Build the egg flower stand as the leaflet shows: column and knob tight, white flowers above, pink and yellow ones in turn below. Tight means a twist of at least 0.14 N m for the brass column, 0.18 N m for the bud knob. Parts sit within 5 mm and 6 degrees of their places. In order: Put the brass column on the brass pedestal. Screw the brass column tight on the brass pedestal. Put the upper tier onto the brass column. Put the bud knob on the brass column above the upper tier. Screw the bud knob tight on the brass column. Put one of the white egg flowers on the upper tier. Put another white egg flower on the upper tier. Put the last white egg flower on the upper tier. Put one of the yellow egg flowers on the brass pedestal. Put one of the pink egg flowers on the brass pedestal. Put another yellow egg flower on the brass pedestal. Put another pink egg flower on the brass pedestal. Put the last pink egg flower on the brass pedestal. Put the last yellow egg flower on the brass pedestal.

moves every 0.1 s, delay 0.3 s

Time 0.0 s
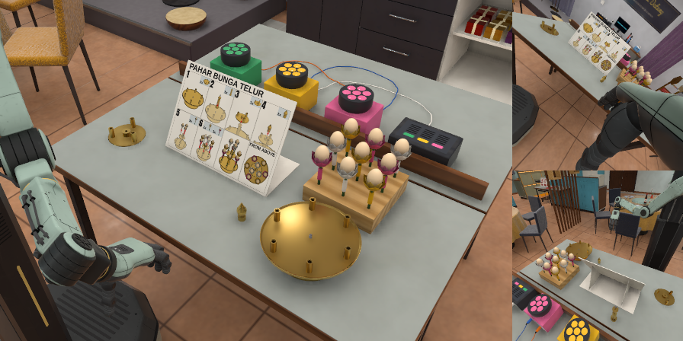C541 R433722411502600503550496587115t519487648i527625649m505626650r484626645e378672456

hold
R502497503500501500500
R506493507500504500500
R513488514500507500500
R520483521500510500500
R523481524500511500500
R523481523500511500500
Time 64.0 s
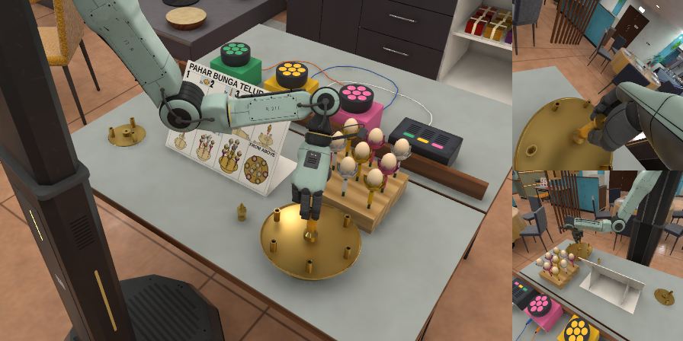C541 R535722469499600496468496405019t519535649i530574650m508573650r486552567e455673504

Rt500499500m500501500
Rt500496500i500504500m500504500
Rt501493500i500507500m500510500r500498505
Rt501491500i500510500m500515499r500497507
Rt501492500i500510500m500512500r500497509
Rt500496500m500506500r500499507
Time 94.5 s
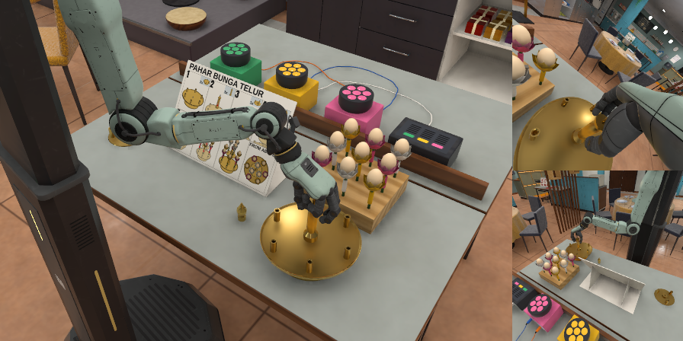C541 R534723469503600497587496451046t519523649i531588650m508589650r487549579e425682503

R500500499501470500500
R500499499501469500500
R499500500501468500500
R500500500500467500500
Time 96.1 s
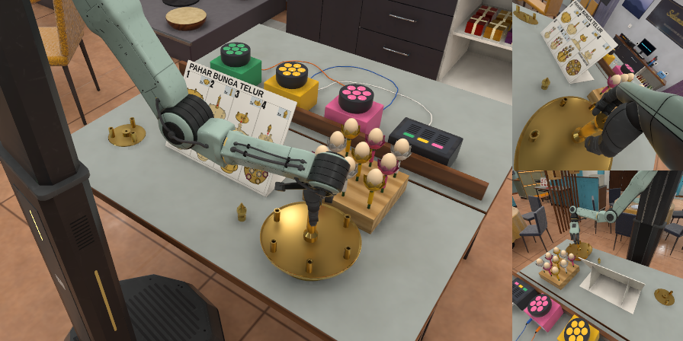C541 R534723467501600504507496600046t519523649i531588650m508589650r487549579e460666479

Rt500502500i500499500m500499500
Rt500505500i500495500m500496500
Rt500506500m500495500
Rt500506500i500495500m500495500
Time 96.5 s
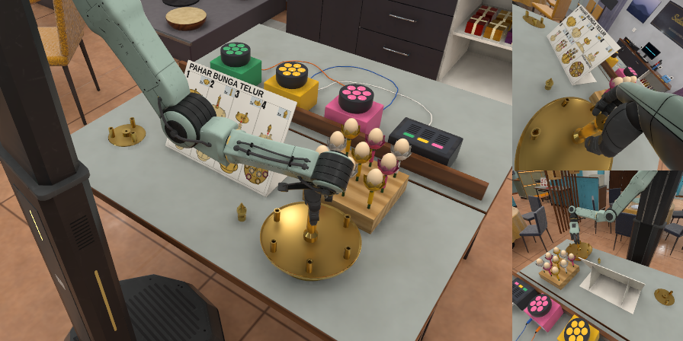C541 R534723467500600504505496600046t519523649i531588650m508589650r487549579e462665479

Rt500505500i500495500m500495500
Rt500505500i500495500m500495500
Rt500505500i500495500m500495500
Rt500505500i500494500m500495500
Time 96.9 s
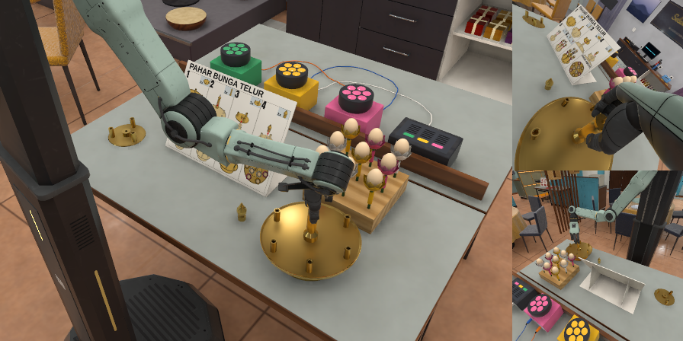C541 R534723467500600504505496600034t519530649i531583650m508584650r487549579e462665479

Rt500505500i500495500m500495500
Rt500505500i500494500m500495500
Rt500500499i500494500m500495500
R500500500t500503499i500498499m500499499
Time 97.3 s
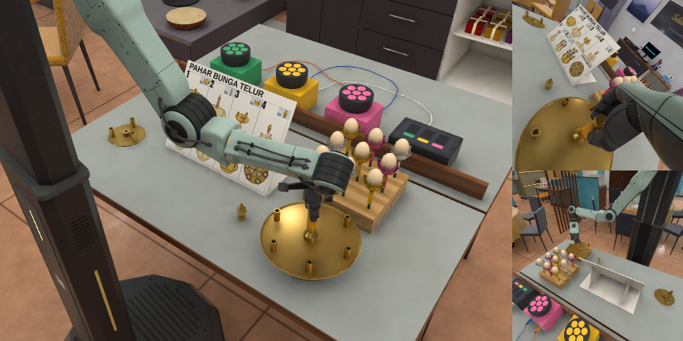C541 R534723467500600504505496600022t520535649i531576650m508577650r487549579e462665479

Rt501507498i499498499m500498499r500500499
Rt501511497i499497498m500498498r500500496
Rt501510498m500497499
R500500500500504500500r500500496
R500500501500510500500r500500497
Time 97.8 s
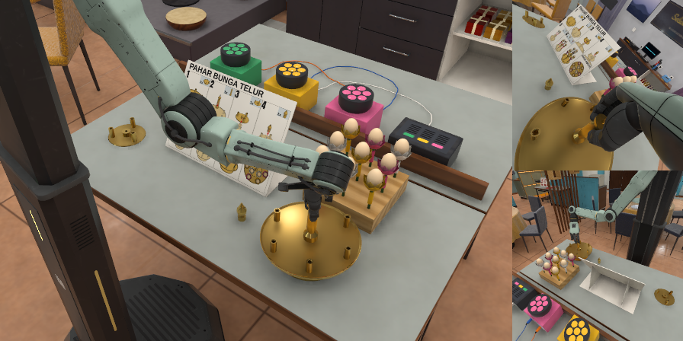C541 R534723467500600504505496600019t520536649i531574650m508575650r487549579e462665478

R500500501500518500500t501508498r500500497
R500500501500524500500r500501497
R500500500500527499500
R500500500500528499500r500501497
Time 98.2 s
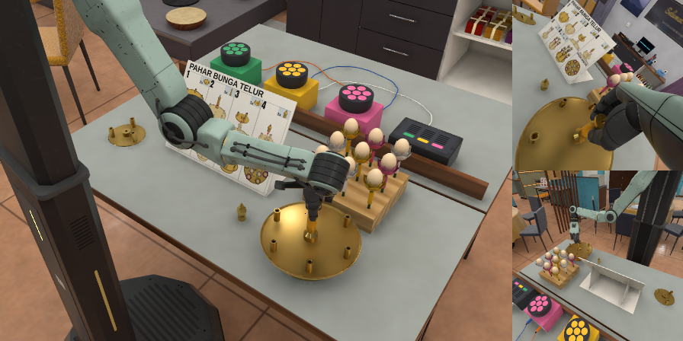C541 R534723467500600504516496599018t519537649i531574650m508575650r487549574e460666479

R500500501500528499500
R500500500500528500500r500501497
R500500500500528500500
R501500501500527499500
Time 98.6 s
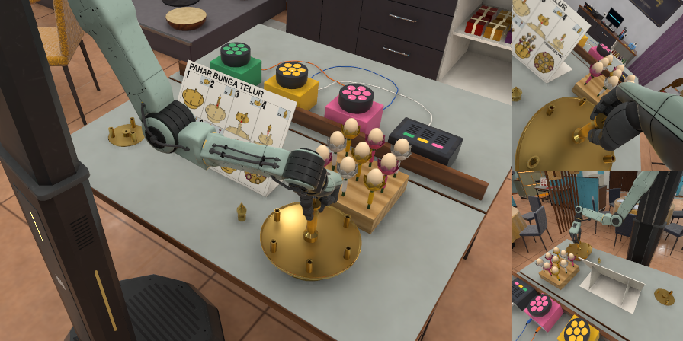C541 R534723467502600503554496584018t519537649i531574650m508575650r487550570e450673483

R501500500500527499500r500501499
R501500500500528500500
R501500500499528500500
R501500500499528499500
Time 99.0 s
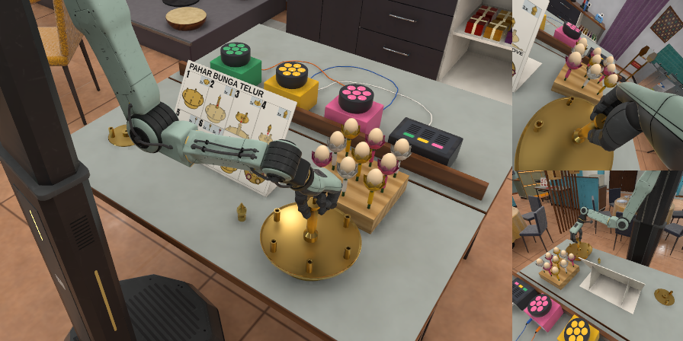C541 R534723468503600502584496554018t519537649i531574650m508575650r486551568e439678490

R501500500499527499500
R501500500500527500500
R501500500500528500500
R501500499499528500500
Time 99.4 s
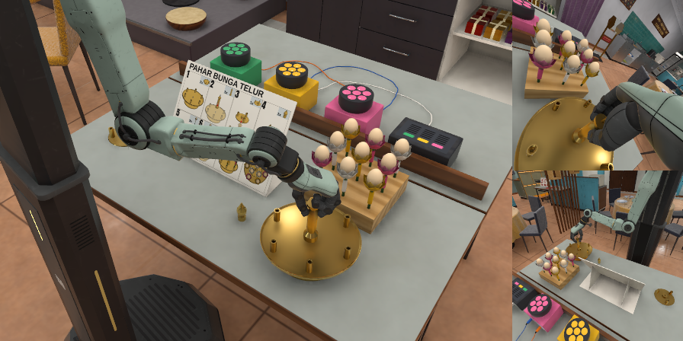C541 R534723468504600501599496514018t520537649i531574650m508574650r486552568e430681497

R501500499499528500500
R501500500499528500500
R501500500500528500500
R501500499500528500500
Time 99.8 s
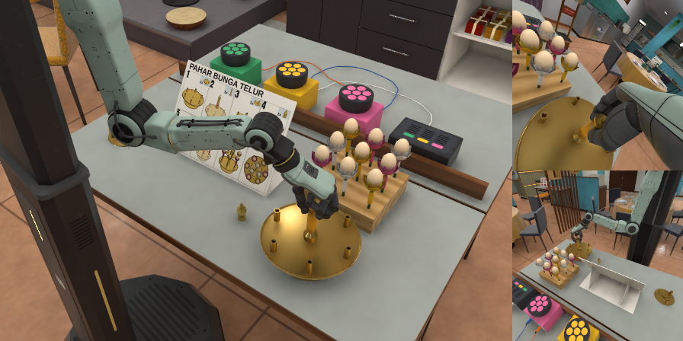C541 R534723469504600499596496473018t520537649i531574650m508574650r486552568e425682501

R501500499499528501500
R501500499499528501500
R501500499500528500500
R501500500500528501500
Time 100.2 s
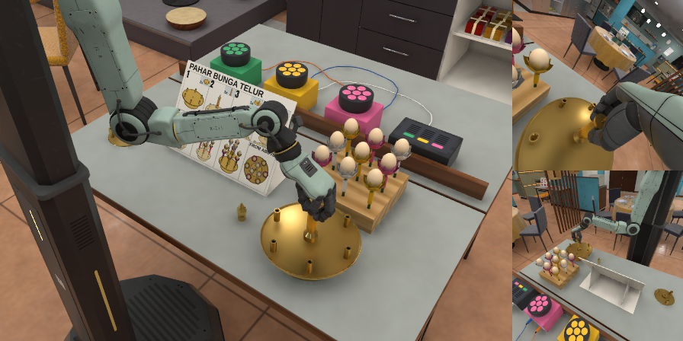C541 R534723469503600498576496435018t519537649i531573650m508574650r486552568e425682503

R501501500500528501500
R501501499500528501500
R500501500500528501500
R500501500500528502500
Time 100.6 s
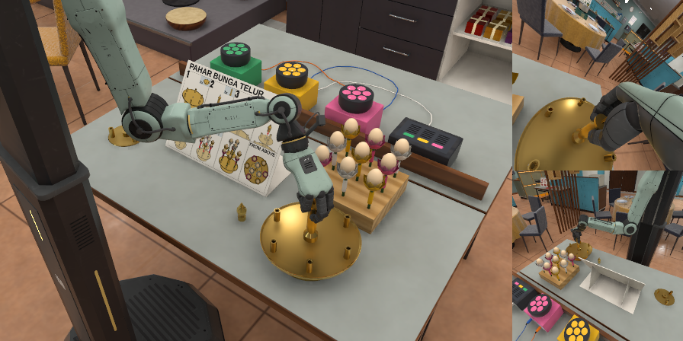C541 R535723469502600496542496410018t519537649i531573650m508574650r486552568e432681504

R500501500500529502500t504509498
R500501500500528501500
R500500499501524501500
R500500499501518502500
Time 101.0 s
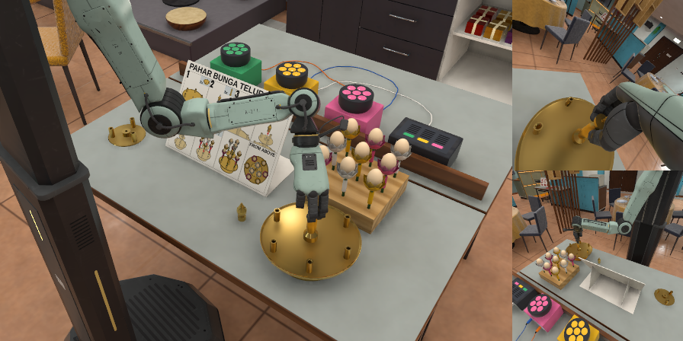C541 R535723469501600496501496400018t518537649i531573650m508574650r486552568e443678504

R501500499501511502500
hold
hold
Rt503508498
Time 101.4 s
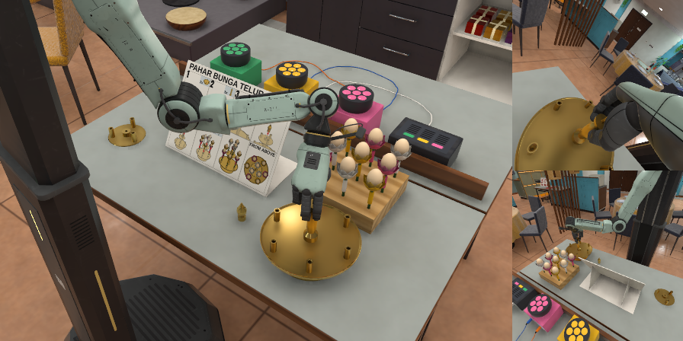C541 R535723469499600496470496405018t519537649i531573650m508574650r486552568e454674504

Rt501504500i500499500m500499500
R500501500500500500500t500499500i500501500m500501500
hold
R500501500i500501500m500501500
Rt500499500i500501500m500501500
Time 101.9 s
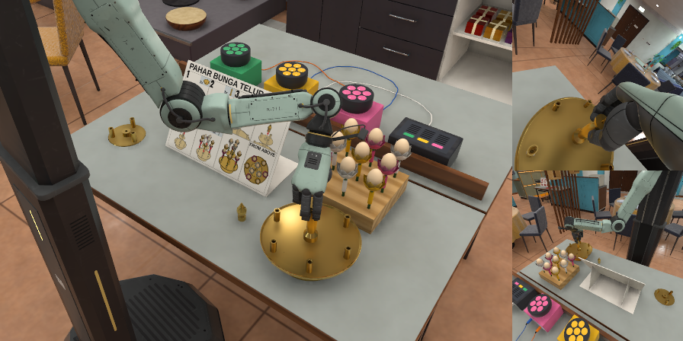C541 R536723469499600496468496405019t519536649i531573650m508575650r486552568e456673504

Rt500498500i500502500m500502500
Rt501494500i500506500m500507500r500499502
Rt501492500i500510500m500509500r500498506
Rt501490500i500512500m500511500r500497508
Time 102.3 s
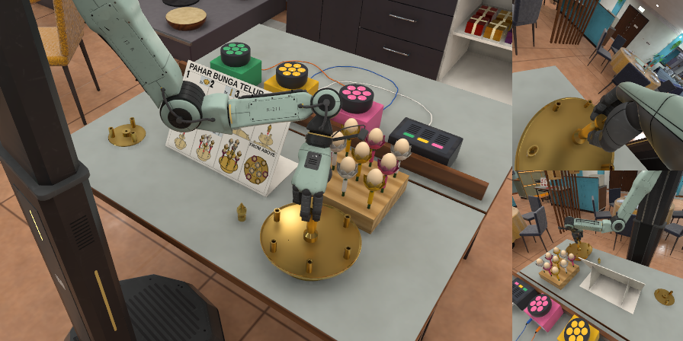C541 R536723469499600496468496405022t518534649i531575650m508576650r486552568e456673504

Rt500494500m500507500r500498508
Rr500499506
Rr500500504
hold
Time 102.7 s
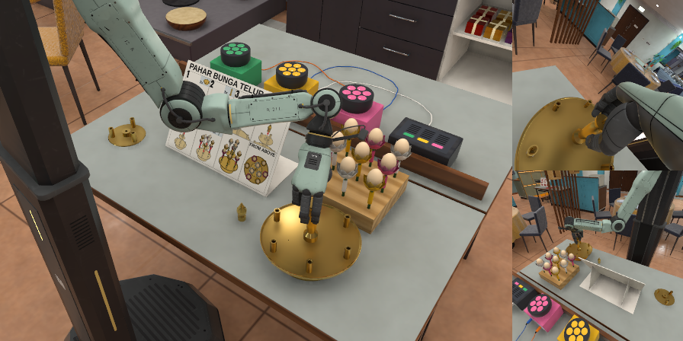C541 R536723469499600496468496405041t519525649i531586650m508587650r487549574e456673504

hold
R500499500500494500500
R500499500500485500500
R499500500500474500500
R498500500500465500500
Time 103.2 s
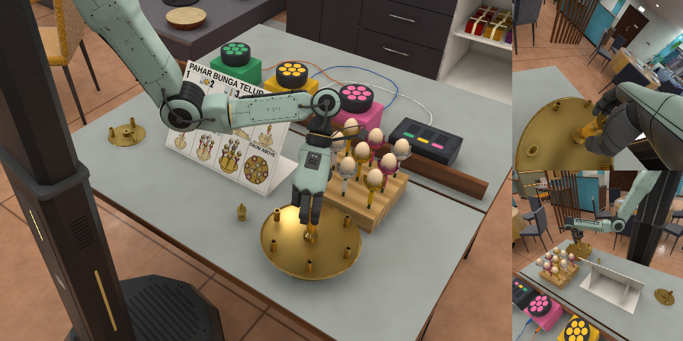C541 R536723469499600496468496405046t519524649i531588650m508589650r487549579e456673504

R498500500500461500500
R499501500500461499500
R500501500500463499500
R500500500500464499500
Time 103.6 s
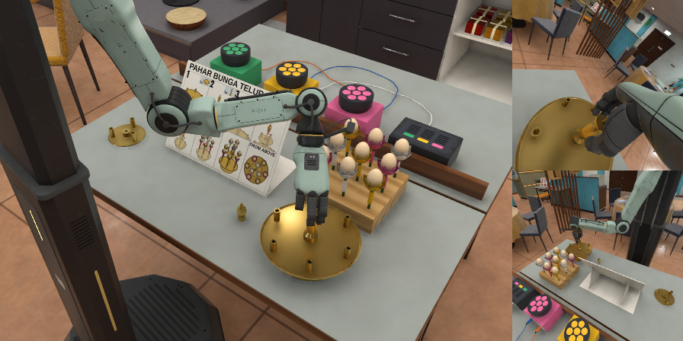C541 R535723469499600496504496400046t519524649i531588650m508589650r487549579e445677504

R500500500500466499500
R500500499500469499500
R500500499500470499500
R499500499501471499500
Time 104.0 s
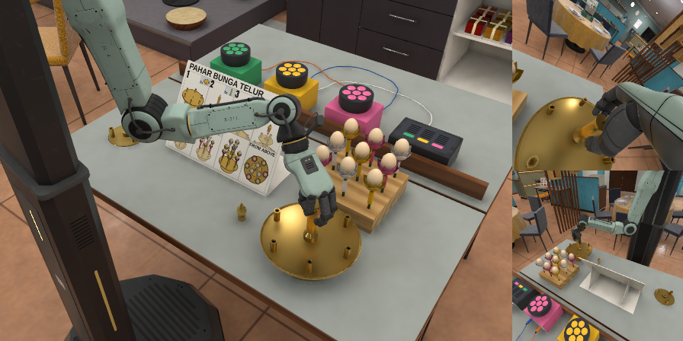C541 R535723469501600497558497418046t519524649i531588650m508589650r487549579e431681504

R499500500501472499500
R500499500500471499500
R500500500500471500500
R500500499501471500500
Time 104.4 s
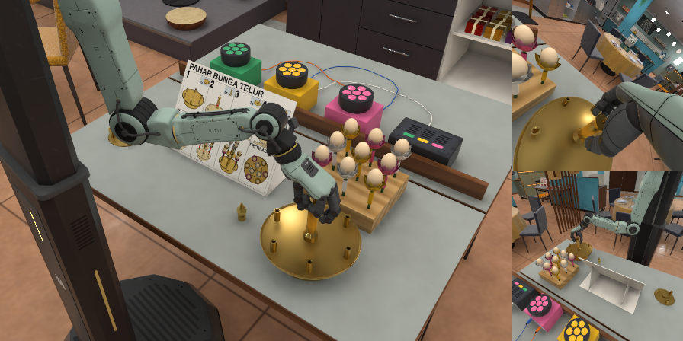C541 R534723469503600498588496453046t519524649i531588650m508589650r487549579e425682503

R500500500501470500500
R501500500501468500500
R501500499501467500500
R500500499500465500500
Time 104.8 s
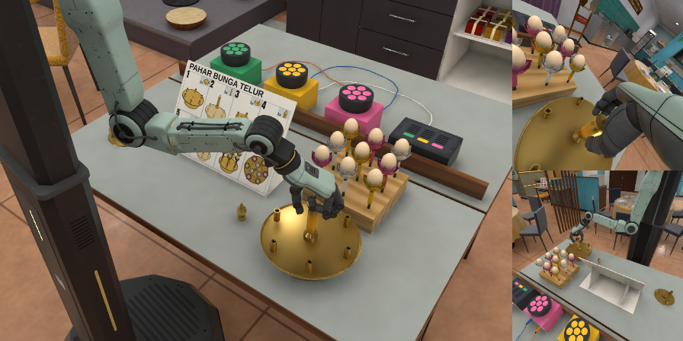C541 R534723469504600499600496495046t519524649i531588650m508589650r487549579e427682500

R500500500500463501500
R500500500501462501500
R500499500501460501500
R500500500500459501500
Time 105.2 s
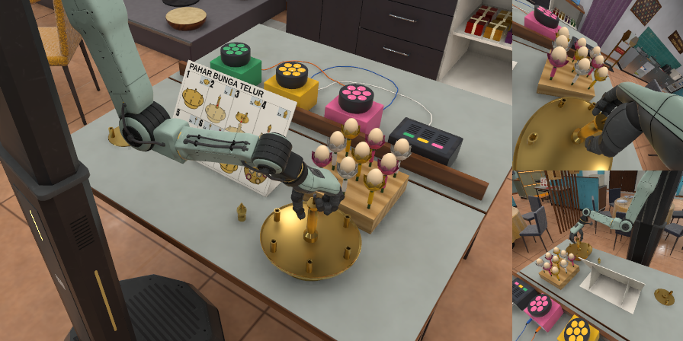C541 R534723468504600501589496545046t519524649i531588650m508589650r487549579e435680493

R500500500500459501500
R499500500501463501500
R500499500501471501500
R500499500500482501500
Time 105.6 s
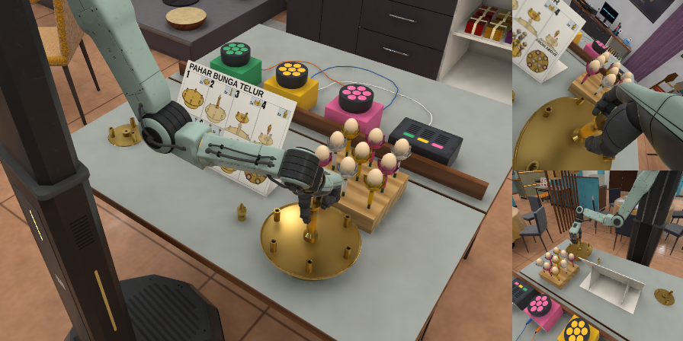C541 R534723468503600503548496587046t519524649i531588650m508589650r487549579e450673484

R499499500499492501500
hold
R500500501500500501500
hold
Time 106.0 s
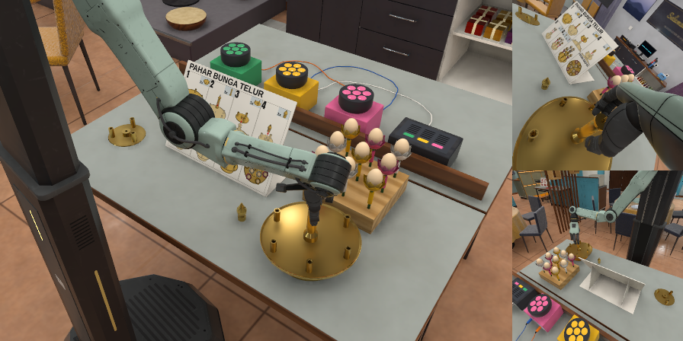C541 R535723467502600504506496600046t519524649i531588650m508589650r487549579e462665479

hold
Rt500504500i500498500m500497500
Rt500506500i500496500m500495500
Rt500506500i500496500m500495500
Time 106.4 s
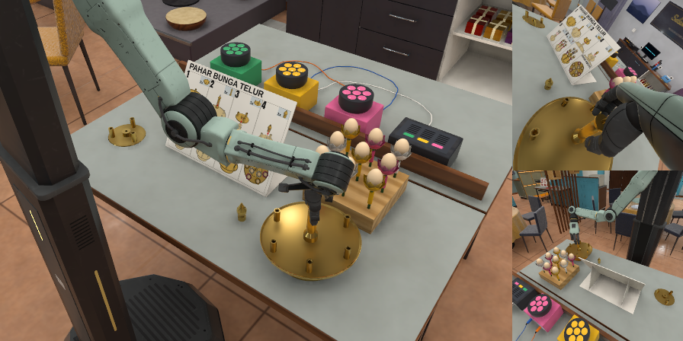C541 R534723468500600504505496600046t519524649i531588650m508589650r487549579e463665478

Rt500505500i500496500m500495500
Rt500505500i500496500m500495500
Rt500505500i500496500m500495500
Rt500505500i500496500m500495500
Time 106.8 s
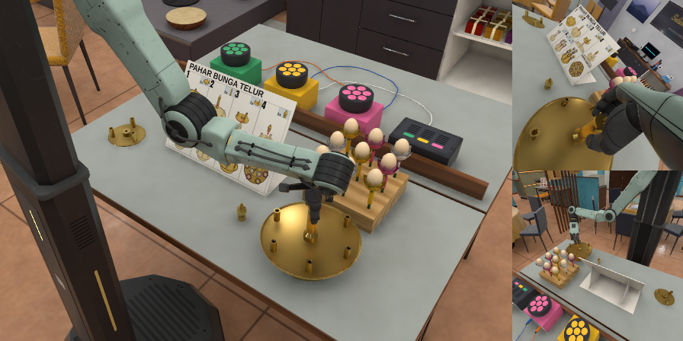C541 R535723468500600504505496600037t519529649i531585650m508584650r487549579e463665478

Rt500505500i500496500m500495500
Rt500502500i500496500m500495500
Rt500499500i500496501m500495500
Ri500496500m500495500
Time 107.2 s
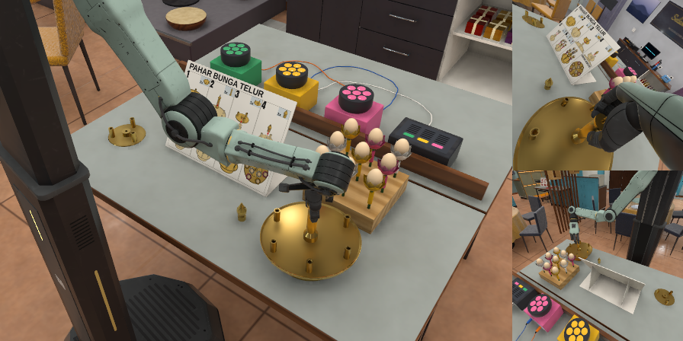C541 R535723468500600504505496600026t519534649i531580650m508579650r487549579e463665478

Ri500495500m500499500
R499500500500503500500i500493499
R499500500500508500500
R499500499500515500500t501506499i499499499m500497499
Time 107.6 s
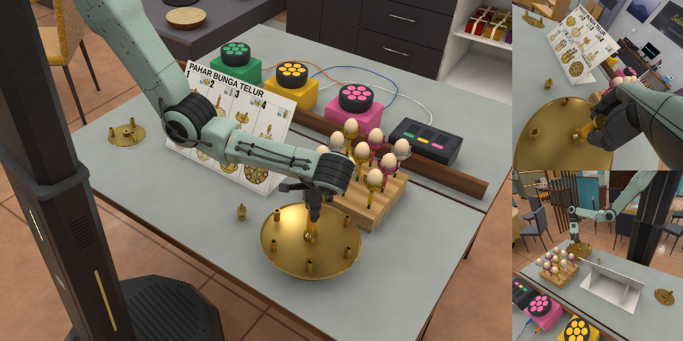C541 R535723467500600504505496600021t519534649i531576650m508573650r487549579e463665478

R500500499500522500500t501510498i499498499m500495498r500500497
R500500499500527500500t501510498m500494498
R500500499500528499500i499496499r500500496
R500500500500528499500r500500497
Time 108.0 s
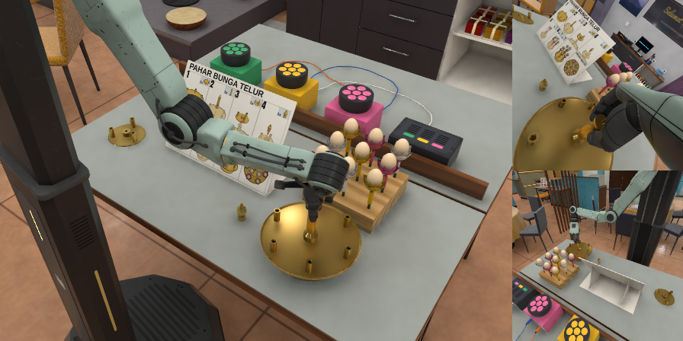C541 R534723468501600504517496598020t519534649i531572650m508573650r487549579e459667479

R499500500500528500500r500500497
R499500500500528500500r500500497
R499499500499528499500r500501497
R500499500499527499500
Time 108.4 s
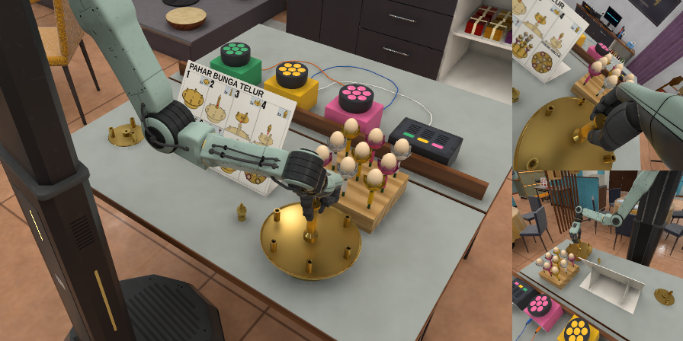C541 R534723468502600503556496583018t519536649i531573650m509572650r487549575e448674484

R500499501500527500500r500501497
R500499501500528500500
R500500501500528500500r500501497
R500499501499528499500
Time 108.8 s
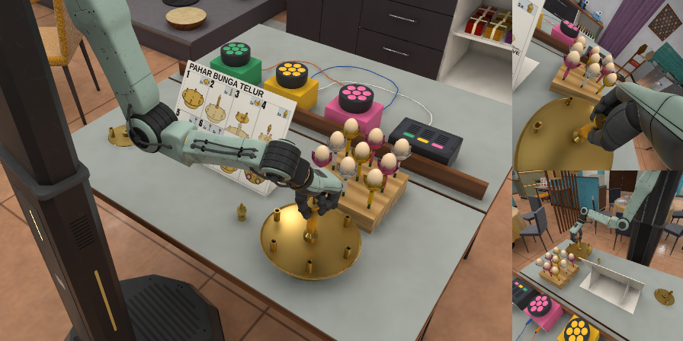C541 R534723468503600502585496552018t519536649i531573650m509572650r487549572e437679491

R500499501499528499500
R500499501499527500500r500501499
R500500500500527500500
R500500500500528500500
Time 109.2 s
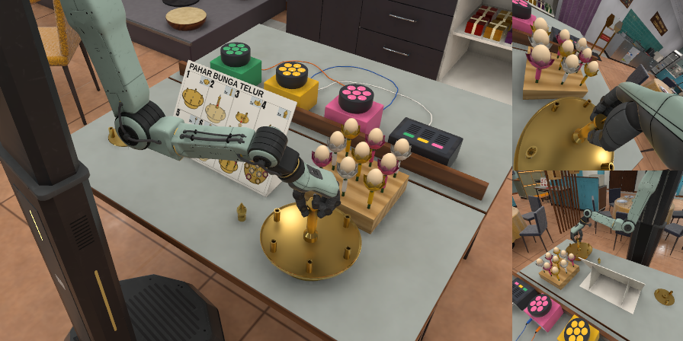C541 R534723468504600501599496512018t519535649i531573650m509572650r486551568e429681498

R500499501499528500500
R500499501499528500500
R500500500500528500500
R500500500500528501500
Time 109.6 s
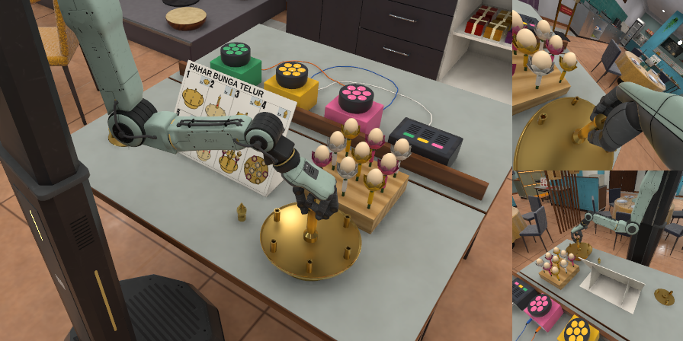C541 R534723469504600499595496470018t519535649i531573650m509572650r486551568e425682502

R500500500499528501500
R500500501499528501500
R500500501500528501500
R500500501500528501500
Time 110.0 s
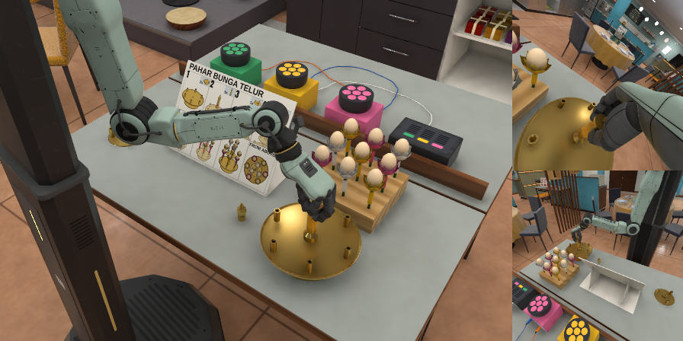C541 R534723469503600498574496433018t519535649i531573650m509572650r486551568e426682503

R500499501500528501500
R501500501500528501500
R501500501500528501500
R500499501500528501500
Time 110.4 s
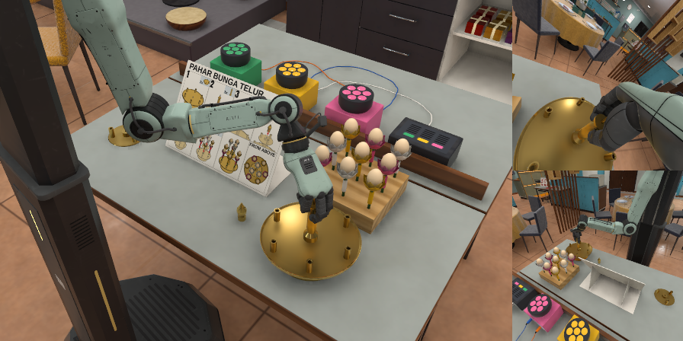C541 R535723469502600496540496408018t518535649i531573650m509572650r486551568e434681504

R501500500501528501500
R501500500501525501500
R501499500500519501500
R501500501500513501500t504509498i500497499m499495498
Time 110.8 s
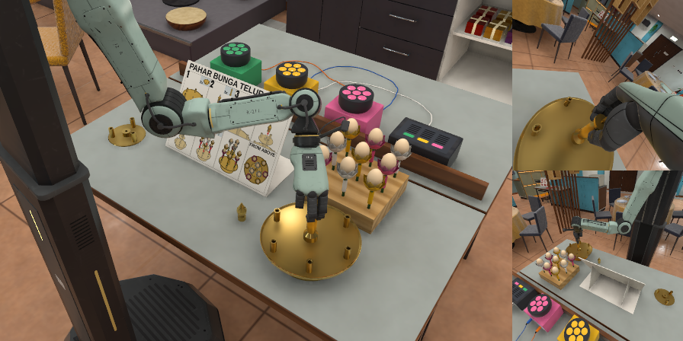C541 R535723469501600495499495400018t518535649i531573650m509572650r486551568e446677504

hold
hold
Rt503507498m500496498
Rt501503500i500499500m500498500
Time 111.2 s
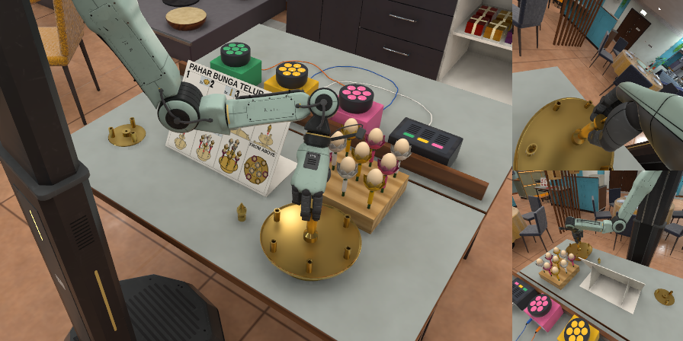C541 R535723469499600495469495405018t518535649i531572650m508572650r486551568e455674504

Rt499500500i499500500m500501500
Rt500499500i500501500
Ri500501500m500501500
Rt500499500i500501500m500501500
Rt500497500i500503500m500503500
Rt500494500i500507500m500508499r500499503
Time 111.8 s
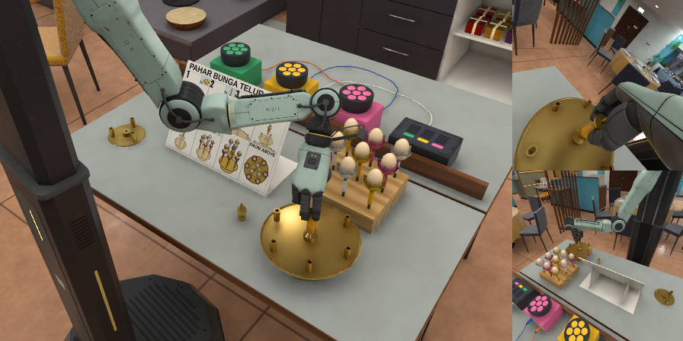C541 R535723469499600496468496405020t518534649i531574650m508574650r486551568e455673504

Rt501492500i500510500m500513499r500499506
Rt501491500i500511500m500512500r500499506
Ri500508500r500499507
Rt501497500r500499506
Rr500498505
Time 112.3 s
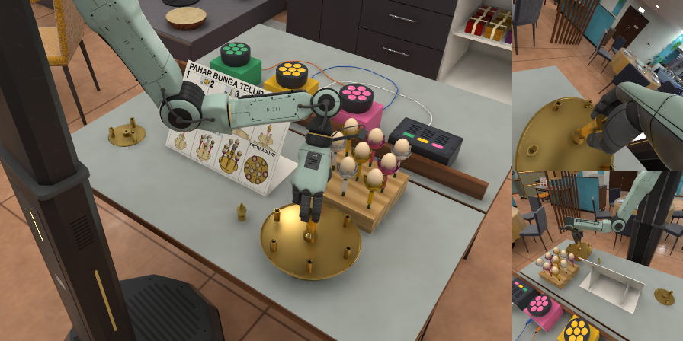C541 R536723469499600496468496405033t518529649i531580650m508581650r487551570e456673504

Rr500499503
hold
R500499501500493500500
R500499501500483500500
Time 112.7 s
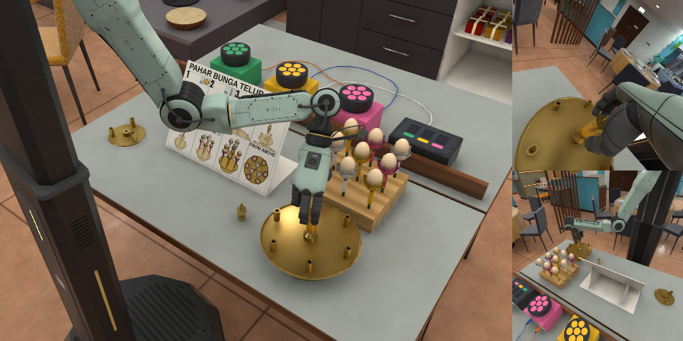C541 R535723469499600496468496405046t519523649i531588650m508589650r487549578e456673504

R499500500500472500500
R499500500500464500500
R499500500500461500500
R499500499500461499500
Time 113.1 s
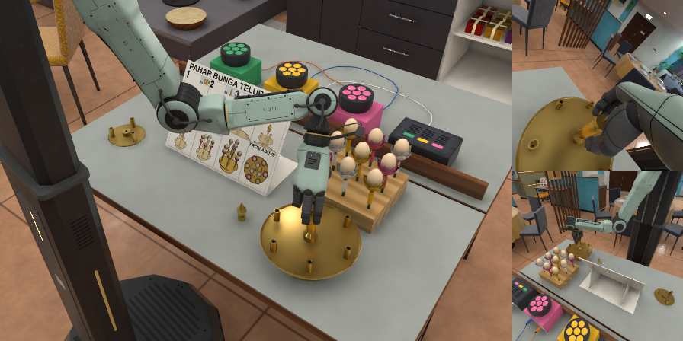C541 R536723469499600496480496402046t519523649i531588650m508589650r487548580e452675504

R499501499500463499500
R499500500500465499500
R499500500500466499500
R500500500501468499500
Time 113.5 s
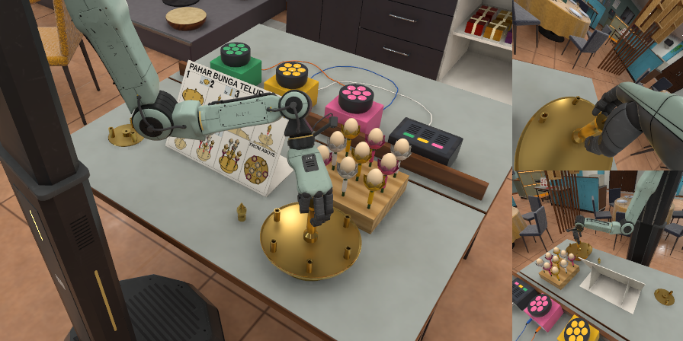C541 R535723469500600496536496407046t519523649i531588650m508589650r487548580e436680504

R501500499501470499500
R500500499500471499500
R500500499500471499500
R500500500501471499500
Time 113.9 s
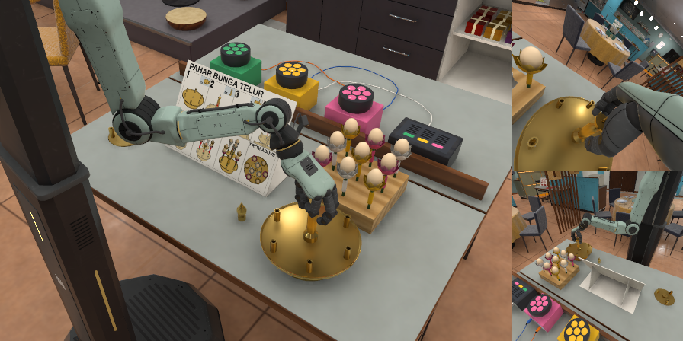C541 R534723469502600497577497437046t519523649i531588650m508589650r487548580e426682503

R500500500501471500500
R500500499500471500500
R500500499501471500500
R500500499501469500500
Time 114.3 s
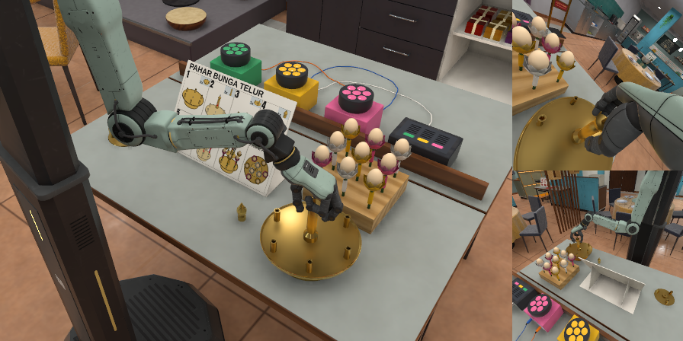C541 R534723469504600498597496477046t519523649i531588650m508589650r487548580e425682501

R500500499500467500500
R500500499500465501500
R501500500501463501500
R501500500501461501500
